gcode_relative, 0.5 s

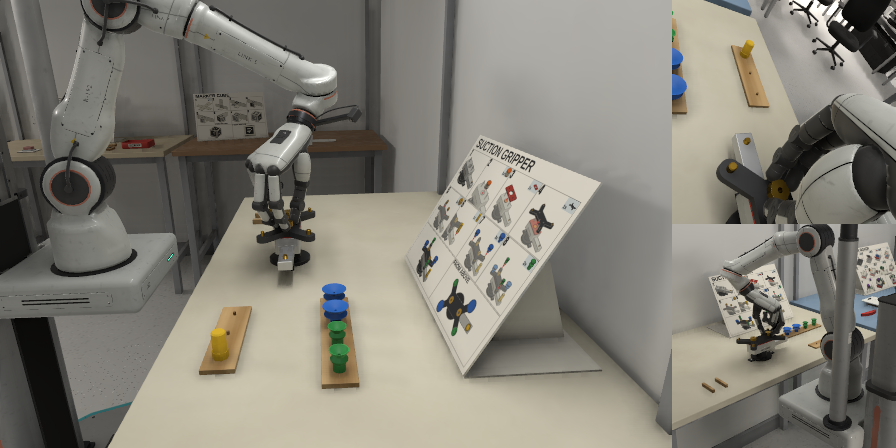R 486 -37 957, 1 0 -100, -67 -74 0, 16, tips 20 48 176, 34 85 178, 9 86 177, -14 59 80, -31 59 73. Base. Camera 559 -977 1253, 3 95 -31, 100 -4 -2

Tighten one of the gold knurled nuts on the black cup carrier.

G91 G1 X0.0 Y-1.2 Z-0.5 A-0.1 B0.1 C-61.9 S0.0
M100 (thumb) 1.6 -0.5 -0.2
M100 (index) -0.6 0.2 -1.1
